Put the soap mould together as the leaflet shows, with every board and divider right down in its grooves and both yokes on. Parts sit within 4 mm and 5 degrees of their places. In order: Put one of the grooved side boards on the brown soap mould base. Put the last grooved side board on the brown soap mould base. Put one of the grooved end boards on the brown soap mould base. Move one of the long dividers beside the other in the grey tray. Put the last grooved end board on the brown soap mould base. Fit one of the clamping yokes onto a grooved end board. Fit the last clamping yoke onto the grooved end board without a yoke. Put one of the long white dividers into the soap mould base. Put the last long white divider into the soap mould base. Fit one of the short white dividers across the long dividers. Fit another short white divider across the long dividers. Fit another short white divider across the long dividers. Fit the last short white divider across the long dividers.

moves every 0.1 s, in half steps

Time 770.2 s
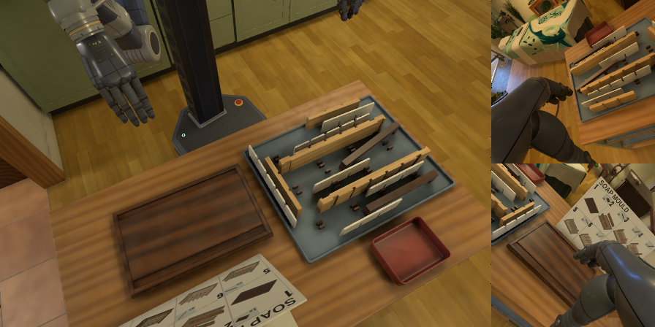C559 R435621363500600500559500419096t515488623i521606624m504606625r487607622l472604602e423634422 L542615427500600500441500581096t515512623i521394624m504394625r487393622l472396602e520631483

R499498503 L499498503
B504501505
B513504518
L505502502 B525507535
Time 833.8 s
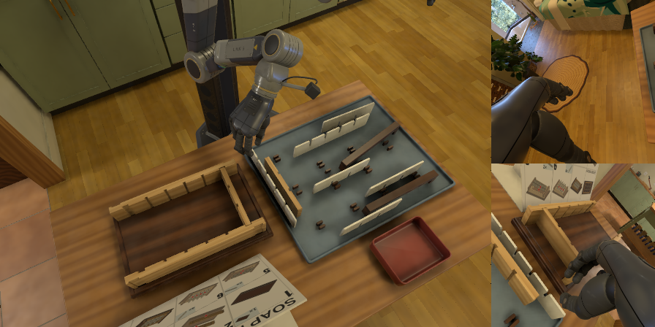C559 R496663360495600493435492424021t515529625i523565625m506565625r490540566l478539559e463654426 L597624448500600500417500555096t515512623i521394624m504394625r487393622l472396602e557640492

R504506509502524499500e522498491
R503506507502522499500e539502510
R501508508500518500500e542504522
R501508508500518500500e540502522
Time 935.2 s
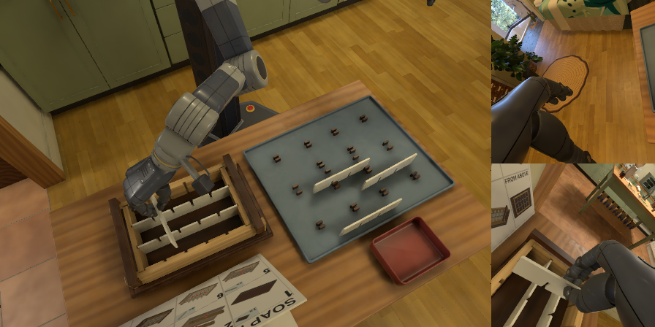C559 R443652313493600497411492455000t514539624i523553625m506554625r489542556l478542551e491637394 L597624447500600500417500555096t515512623i521394624m504394625r487393622l472396602e557640492

R471532484498510501500
R490524496
R499510503498502501500
hold
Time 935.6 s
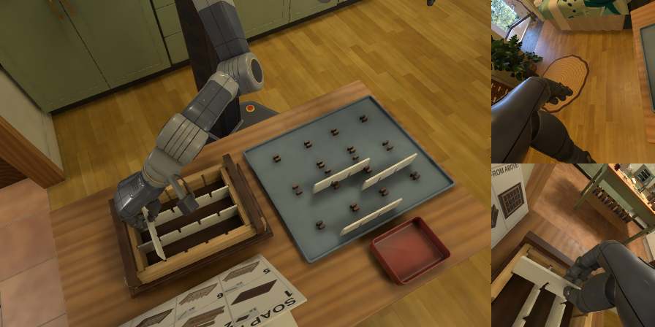C559 R439657310492600497409492460000t514539624i523553625m506554625r489542556l478542551e489636393 L597624447500600500417500555096t515512623i521394624m504394625r487393622l472396602e557640493

hold
hold
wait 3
R502496504
hold
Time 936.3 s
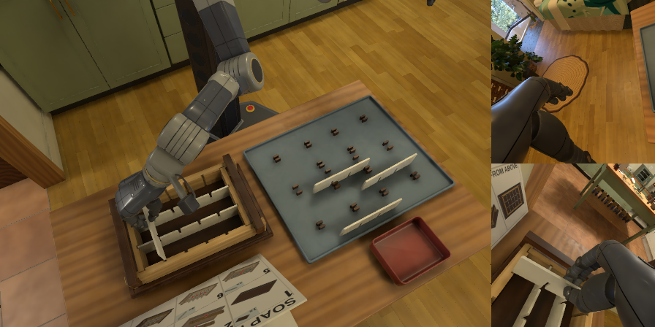C559 R439657310492600497409491460000t514539624i523553625m506554625r489542556l478542551e489637393 L597624447500600500417500555096t515512623i521394624m504394625r487393622l472396602e557640492

hold
hold
R499500503503504503500
R496502502506508504500
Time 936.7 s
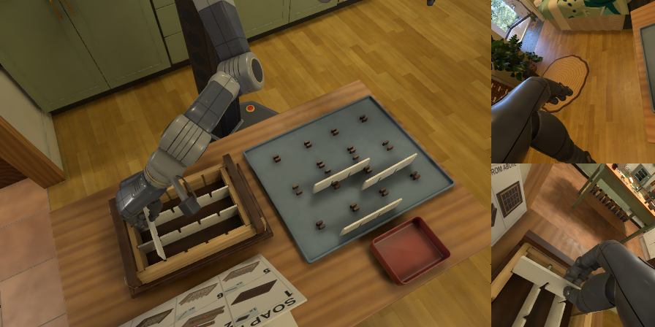C559 R439657310491600498408491462000t514539624i523553625m506554625r489542556l478542551e489636393 L597624448500600500417500555096t515512623i521394624m504394625r487393622l472396602e557640492

hold
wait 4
R500498504
hold
R500502504501500502500
